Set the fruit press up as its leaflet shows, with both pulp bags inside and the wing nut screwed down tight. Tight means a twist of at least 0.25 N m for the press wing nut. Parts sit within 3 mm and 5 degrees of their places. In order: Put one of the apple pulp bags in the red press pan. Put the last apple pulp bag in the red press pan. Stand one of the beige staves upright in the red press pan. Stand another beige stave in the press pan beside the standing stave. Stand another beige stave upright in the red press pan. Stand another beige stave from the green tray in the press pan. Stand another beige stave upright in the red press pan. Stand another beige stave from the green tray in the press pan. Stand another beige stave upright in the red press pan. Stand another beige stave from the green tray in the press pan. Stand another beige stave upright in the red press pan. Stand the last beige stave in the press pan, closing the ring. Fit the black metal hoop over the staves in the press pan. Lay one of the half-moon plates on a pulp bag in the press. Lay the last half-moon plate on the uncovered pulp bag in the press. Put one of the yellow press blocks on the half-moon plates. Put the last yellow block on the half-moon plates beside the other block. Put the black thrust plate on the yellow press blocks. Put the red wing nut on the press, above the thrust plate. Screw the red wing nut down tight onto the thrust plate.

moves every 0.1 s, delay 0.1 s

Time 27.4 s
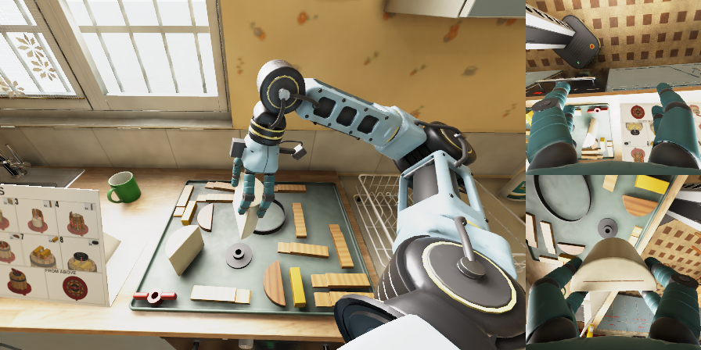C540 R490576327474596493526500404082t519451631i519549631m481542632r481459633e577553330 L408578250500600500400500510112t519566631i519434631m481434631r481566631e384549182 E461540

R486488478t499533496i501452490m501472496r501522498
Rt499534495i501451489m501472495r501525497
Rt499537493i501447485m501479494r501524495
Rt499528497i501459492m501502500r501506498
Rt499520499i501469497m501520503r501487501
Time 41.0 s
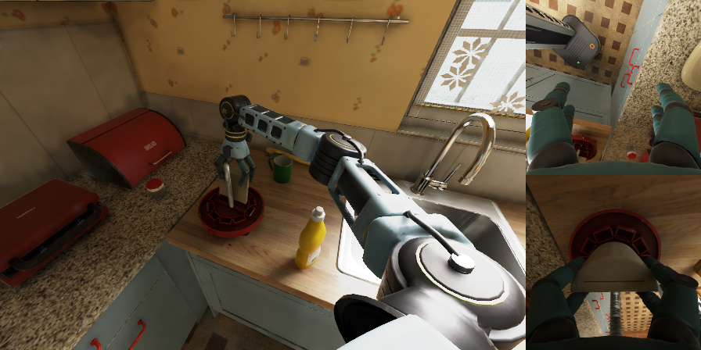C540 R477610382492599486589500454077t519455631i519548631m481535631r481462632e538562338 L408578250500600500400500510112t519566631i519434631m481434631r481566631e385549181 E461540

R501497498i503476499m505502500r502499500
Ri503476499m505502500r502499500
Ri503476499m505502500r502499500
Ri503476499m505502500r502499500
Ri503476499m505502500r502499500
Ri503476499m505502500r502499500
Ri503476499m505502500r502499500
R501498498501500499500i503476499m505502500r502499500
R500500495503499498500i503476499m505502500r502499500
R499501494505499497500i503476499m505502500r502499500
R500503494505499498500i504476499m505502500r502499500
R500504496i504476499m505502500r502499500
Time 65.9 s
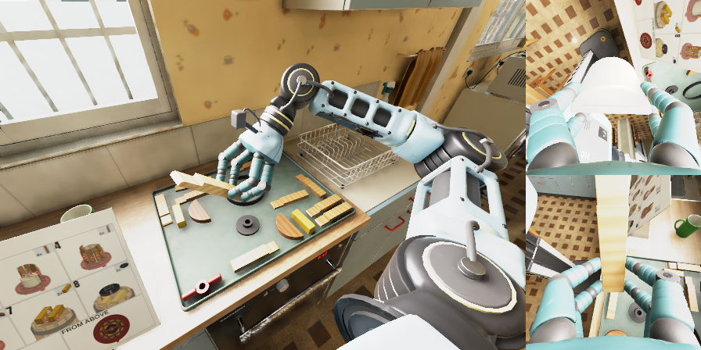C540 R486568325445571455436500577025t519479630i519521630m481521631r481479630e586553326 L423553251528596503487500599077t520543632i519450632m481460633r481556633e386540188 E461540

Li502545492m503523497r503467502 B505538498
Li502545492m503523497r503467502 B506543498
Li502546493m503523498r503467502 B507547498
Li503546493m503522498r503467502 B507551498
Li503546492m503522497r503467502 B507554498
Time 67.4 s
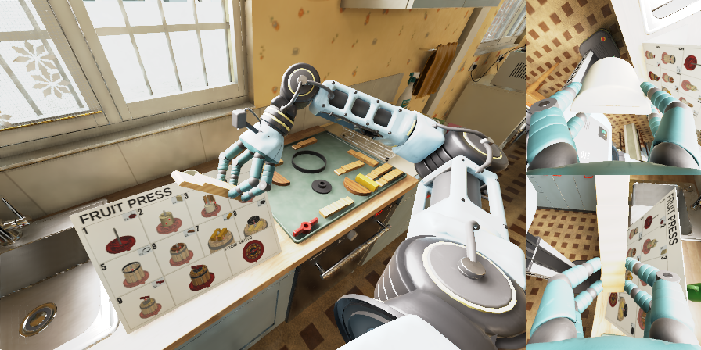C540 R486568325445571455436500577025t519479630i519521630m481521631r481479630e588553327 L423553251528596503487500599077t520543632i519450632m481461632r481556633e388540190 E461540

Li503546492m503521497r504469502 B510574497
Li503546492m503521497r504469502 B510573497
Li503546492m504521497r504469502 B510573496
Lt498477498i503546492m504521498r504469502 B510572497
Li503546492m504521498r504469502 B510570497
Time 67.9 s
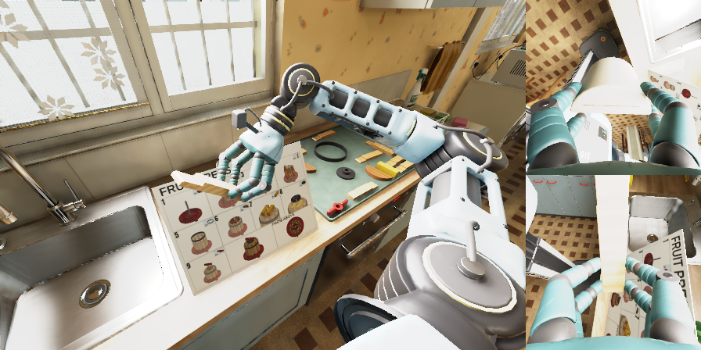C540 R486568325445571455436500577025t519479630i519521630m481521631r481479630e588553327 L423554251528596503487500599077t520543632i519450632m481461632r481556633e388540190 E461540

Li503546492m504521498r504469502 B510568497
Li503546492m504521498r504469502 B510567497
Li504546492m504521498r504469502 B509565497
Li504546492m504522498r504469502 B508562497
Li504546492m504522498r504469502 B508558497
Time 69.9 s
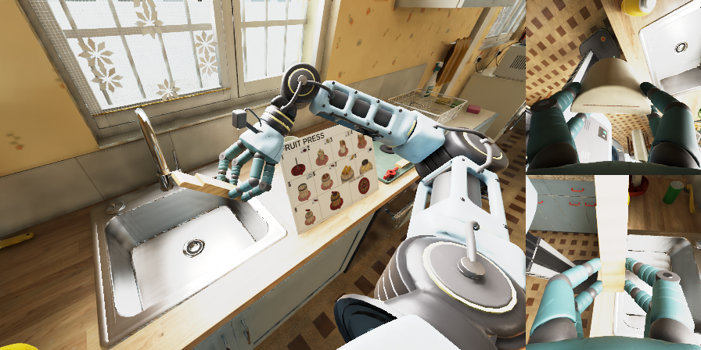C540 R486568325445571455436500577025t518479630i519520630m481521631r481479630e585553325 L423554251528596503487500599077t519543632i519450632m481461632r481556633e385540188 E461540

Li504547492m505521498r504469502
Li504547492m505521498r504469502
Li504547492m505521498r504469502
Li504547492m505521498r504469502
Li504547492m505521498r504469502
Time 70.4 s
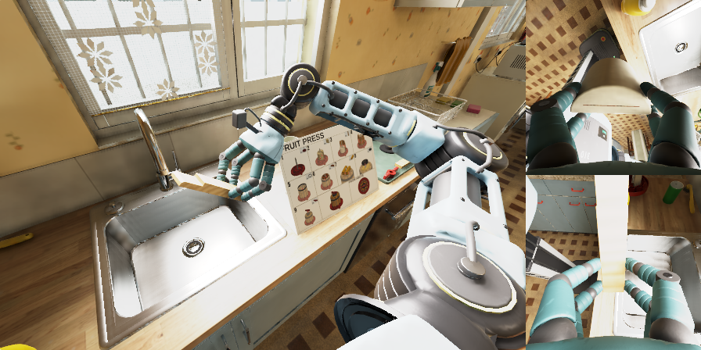C540 R486568325445571455436500577025t518479630i519520630m481521631r481479630e585553325 L423554251528596503487500599077t519543632i519450632m481461632r481556633e385540188 E461540

Li505547492m505521498r504469502
Li505547492m505521498r504469502
Li505547492m505521498r504469502
Li505547492m505521498r504469502
Li505547492m505521498r504469502
Li505547492m505521498r504469502 E502500
Li505547492m505521498r504469502 E515500
Li505547492m505521498r504469502 E541501
Li505547492m505521498r504469502 E575502
Li505547492m505521498r504469502 E607503
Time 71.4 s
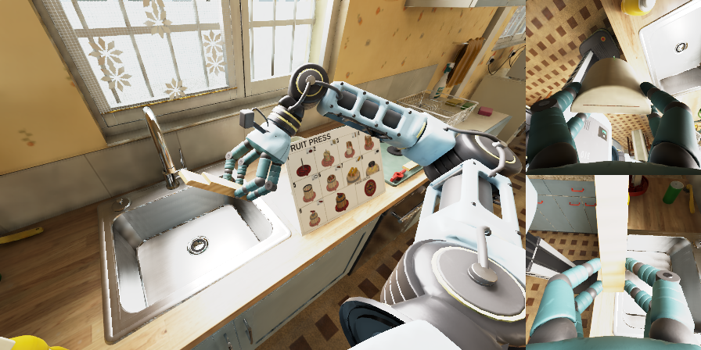C540 R491568326443571458441500581025t518479630i519520630m481521631r481479630e590553320 L424553256528596502493500600077t519543632i519450632m481461632r481556633e383540194 E464540

Li505547492m505521498r504469502 E632503
Li505547492m505521498r504469502 E647503
Li505547492m505521498r504469502 E650504
Li505547492m505521498r504469502 E641504
Li505548492m506521498r504469502 E621503
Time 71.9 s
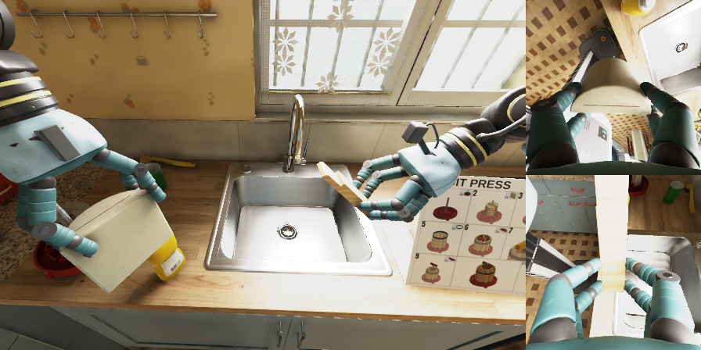C541 R552568311429571503503500600025t518479630i519520630m481521631r481479630e626552245 L456553297523596484556500583077t519543632i519450632m481461632r481556633e386540275 E502541

Li505548492m506521498r504469502 E590502
Li505548492m506521498r504469502 E554501
Li505548492m506521498r504469502
Li505548492m506521498r504469502
Li505548492m506521498r504469502
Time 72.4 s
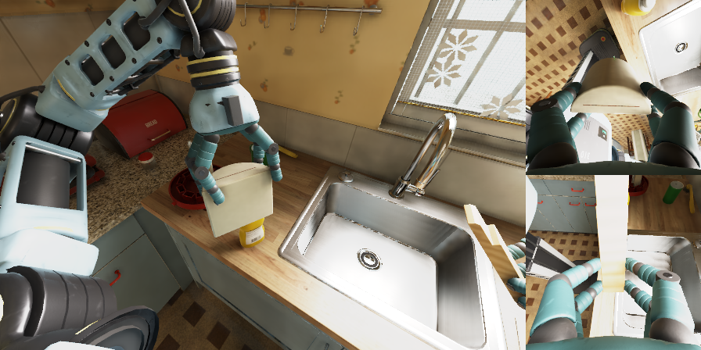C541 R583568279438571534548500588025t518479630i519520630m481521631r481479630e620552187 L491553310514596476587500549077t519543632i519450632m481461632r481556633e418539321 E529541

Li505548491m506521497r504469502
Li505548491m506521497r504469502
Li505548491m506521497r504469502
L498499500t498476497i506548492m506521498r504469502
L495500504501496501500i506548492m506521498r504469502
L490501511501491502500i506548492m506520498r504469502
L480504523502482503500i506548491m506521497r504469502
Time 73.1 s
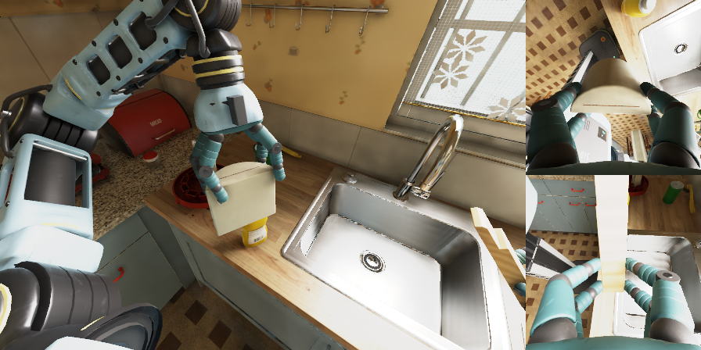C541 R583568278438571535549500587025t518479630i519520630m481521631r481479630e619552186 L491553311513596476587500550077t519543632i519450632m481462632r481556633e418539322 E529541

Rt501520493i499465481m499465480 L469506536503473505500i506548491m506521497r504469502
L457510550504463506500i506548491m506521497r504469502
L449512560505455506500i506548491m506520498r504469502
L443516567505449505500i506548491m506520498r504469502
L441519569505447504500i506548491m506520498r504469502
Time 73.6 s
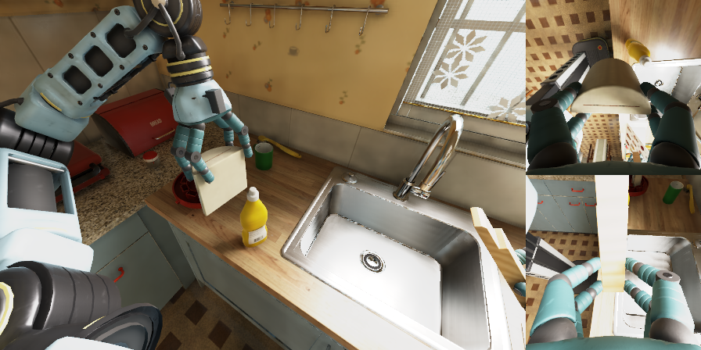C541 R583568278438571535549500587026t519479630i519520630m481520630r481479630e619552186 L478557328516598486558502582077t519543632i519450632m481462632r481556633e409543316 E529541

L441524568505445503500i506548491m506520498r504469502
L443530567505445501500i506548491m506520498r504469502
L445537565505445499500i506548491m506520498r504469502
L446543564504445498500i506548491m506520498r504469502
L446546562504445496500t498477497i506548491m506520498r504469502
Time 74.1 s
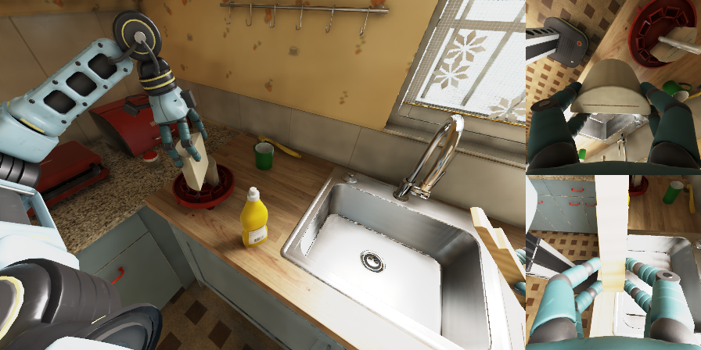C541 R583568278438571535549500587026t519479630i519520630m481520630r481479630e620552186 L458567353518598502494499600076t519543632i519450632m481463632r481556633e398549307 E529541

L448547560504446494500i506548491m506519498r504469502
L453544555505451493500i506548491m506519498r504469502
L461541547504457493500i506548491m507518498r503469502
Rt500521492m499465480r499536480 L474539537504469494500i506548491m507518498r503468502
L485538528503480496500i506548491m507518498r503468502
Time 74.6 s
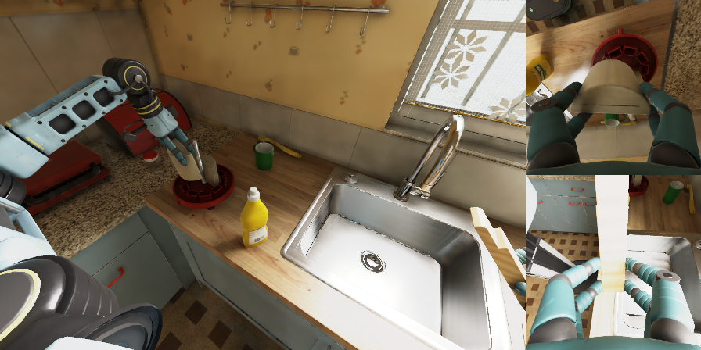C541 R583568278438571535549500587026t519479630i519520630m481520630r481479630e620552186 L438587379518596519428500569076t519542632i519451632m481464632r481556633e394552301 E529541

L496539520i506548491m507517498r503468502
L503539515i506548491m507517498r503468502
L507536511i506548491m507517498r503468502
L507530508i506548491m507516498r503468502
L506519504i506548491m507516498r503468502
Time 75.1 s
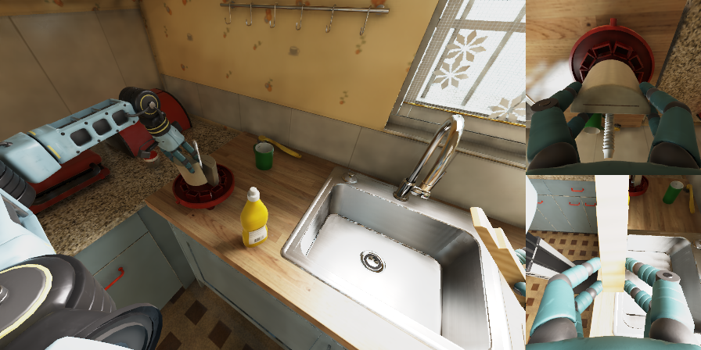C541 R583568278438571535549500587026t519479630i519520630m481520630r481479630e620552186 L436603387518596523420501560075t519542632i519451632m481465632r481556633e395554303 E529541

L504509501i506548491m507516498r503468502
Li506548491m507516498r503468502
Li506548491m507516498r503468502
Li506548492m507516499r503468502
Li506548492m507516499r503468502
Li506548491m507516498r503468502
Li506548491m507516498r503468502
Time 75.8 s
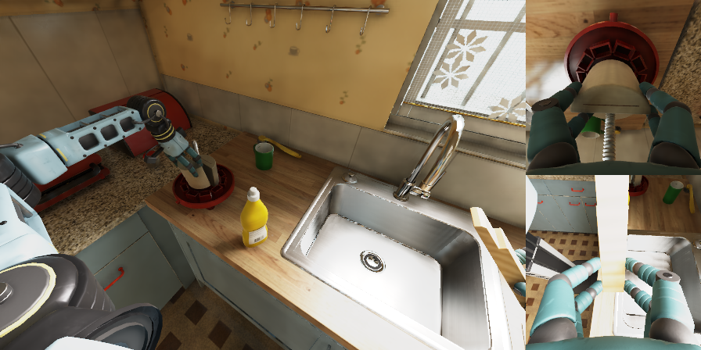C541 R583568278438571535549500587026t519479630i519520630m481520630r481479630e620552186 L438607388518595524420500560075t519542632i519451632m481465632r481556633e396554304 E529541

Li506548491m507516498r503468502
Li506548491m507516498r503468502
L501497498i506548491m507516498r503468502
L502496498i506548491m507516498r503468502
Li506548491m507516498r503468502
L501497498i506548491m507516498r503468502
Li506548491m507516498r503468502
Li506548491m507516498r503468502
Li506548491m507516498r503468502
L501498499499499501500i506548491m507516498r503468502
L502500500498499502500i506548491m507516498r503468502
L502501501498499503500i506548491m507516498r503468502
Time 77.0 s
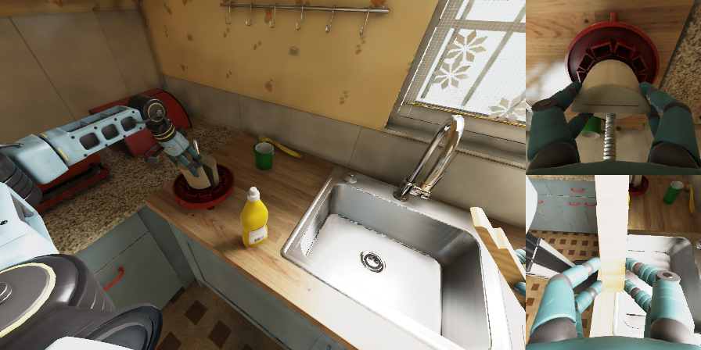C541 R583568278438571535549500587026t519479630i519520630m481520630r481479630e620552186 L438607388517596523419500559075t519542632i519451632m481466632r481556633e397554305 E529541

L501504500i506548491m507516498r503468502
L501505499i506548491m507516498r503468502
L500506498i506548491m508516498r503468502
L500505498500500500500i506548491m508515498r503468502
L500506498i506548491m508515498r503468502
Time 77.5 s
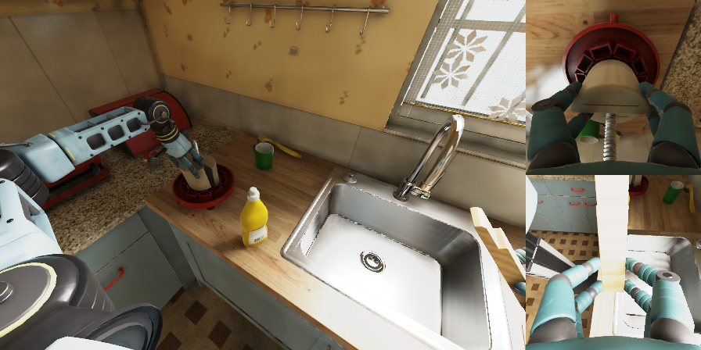C541 R583568278438571535549500587026t519479630i519520630m481520630r481479630e620552186 L438610388515596522419499559075t519542632i519451632m481466632r481556633e398555306 E529541

L500506498i506548491m508515498r503468502
L500506498i506548491m508515498r503468502
L500505498i506548491m508515498r503468502
L500505498i506548491m508515498r503468502
L500505498i506548491m508515498r503468502
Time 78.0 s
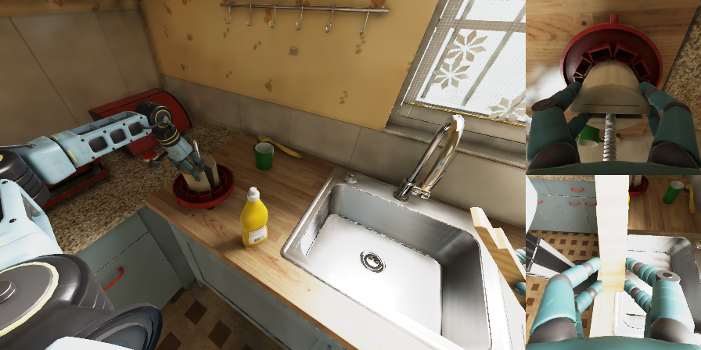C541 R583568278438571534549500587026t519479630i519520630m481520630r481479630e620552186 L438613388515596522419499559075t519542632i519451632m481466632r481556633e398555306 E529541

L500506499i506548491m508515498r503468502
Li506548491m508515498r503468502
L500502498i506548491m508515498r503468502
Li506548491m508515498r503468502
Li506548491m508515498r503468502
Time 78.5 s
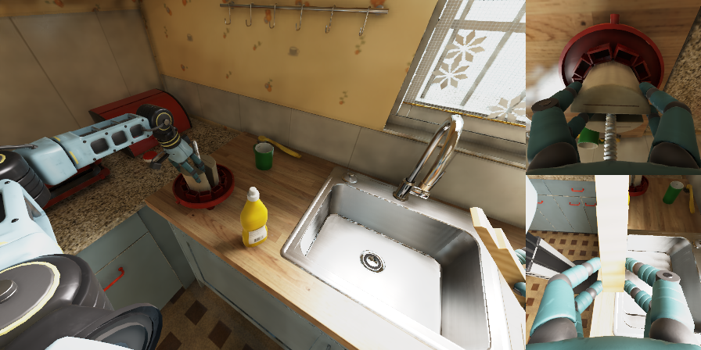C541 R583568278438571535549500587026t519479630i519520630m481520630r481479630e620552186 L438614389515596522419499559075t519542632i519451632m481466632r481556633e398555307 E529541

Li506548491m508515498r503468502
Li506548491m508515498r503468502
R498500501 L500503499t499488500i503527499m503508500r502482503
R494502504 L500502499t500499500i500503500m500501500r500498500
R486507510 Lt500502500i500498500m500498500r500502500
R475512518 Lt500504500i500496501m500496500r500502501
R466517525501501500500 Lt499512500i500490500m500486499r500503500
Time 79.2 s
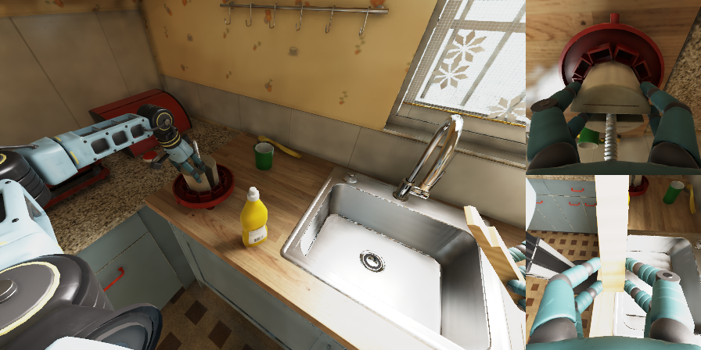C541 R582569279438571534549500587026t519479630i519520630m481520630r481479630e620552188 L438614389515596522419499559079t520544632i519449632m481465632r481558633e398556307 E529541

R461519529 Lt499524498i500485499m500465497r500505499
R463518528 L499498498t499519499i500485498m500462495r500506498
R471514521 L499488498i500489497m500466492r500505498
R481509513 L500473498t500502500i500495498m500478491
R490505506 L500456498i500502500m500496498
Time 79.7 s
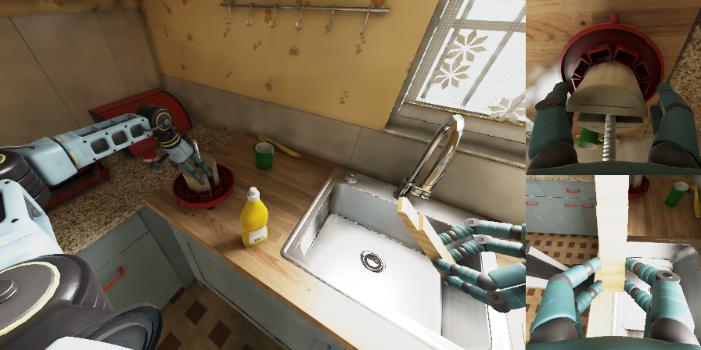C541 R569576290439571535549500587026t519479630i519520630m481520630r481479630e622555198 L438614388515596522419500559112t519566631i519431631m481429629r481565632e398555306 E529541

L502443497500501501500i500504501m500509504
L504437495499503501500m500512506
L511438488499510501500t500489500i500513500m500521504r500489500
L522444477498524502500t500488500i500513500m500517502r500488500
L534448465498539502500t500489500i500511500r500489500
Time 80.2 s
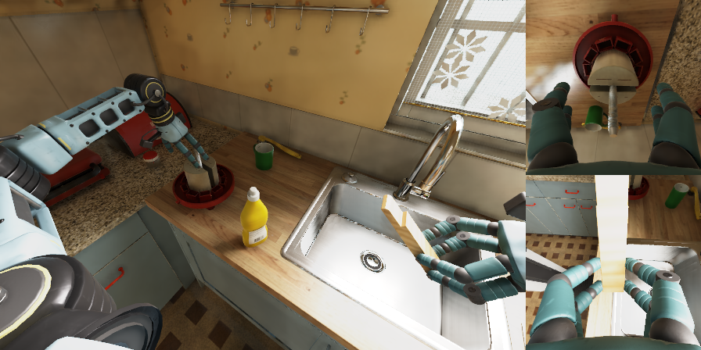C541 R566577292439571535549499587026t519479630i519520630m481520630r481479630e622555201 L439594388515597521421499561112t519564632i519436631m481433631r481564631e399553307 E529541

R500499498 L545450455498551502500t500489500i500511500m500511500r500489500
L553452448498558501500t500489500i500511500m500511500r500489500
L560456445499561499500t500489500i500511500m500512500r500489500
L566464445500563496500t500489500i500511500m500511500r500489500e520491518
L570471446501563494500t500489500i500511500m500511500r500489500e523492520
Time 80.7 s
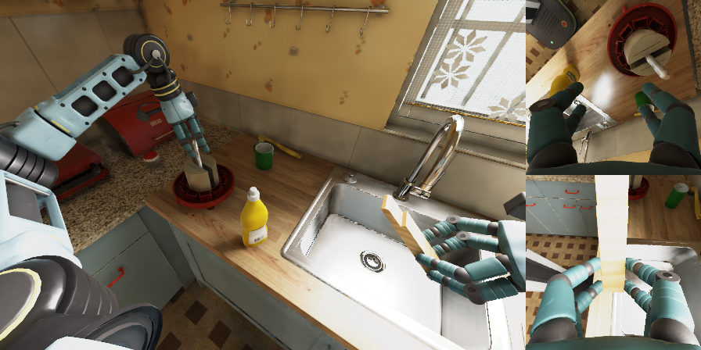C541 R566577292439571536549499587026t519479630i519520630m481520630r481479630e622555201 L457574371522597507473499596075t519545631i519454631m481453631r481546631e402551311 E529541

L574477446502562491500t500489500i500511500m500511500r500489500e527493522
L575480446502561489500t500489500i500511500m500512500r500489500e532494524
L576482446503561487500t500495500i500512500m500512500r500488500e537494525
L577482447504560484500t500494500i500505500m500505500r500495500
L577482446506560481500i500506500m500506500r500494500
